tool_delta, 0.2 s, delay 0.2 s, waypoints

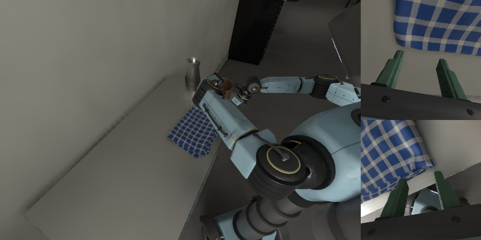R 286 672 695, -39 92 2, 68 27 68, 41. L 99 671 768, -40 90 18, -58 -10 -81, 51. Camera 743, -1 73 68, 100 1 0

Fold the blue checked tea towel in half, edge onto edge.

R493499492497500517500 L501512490502505512505
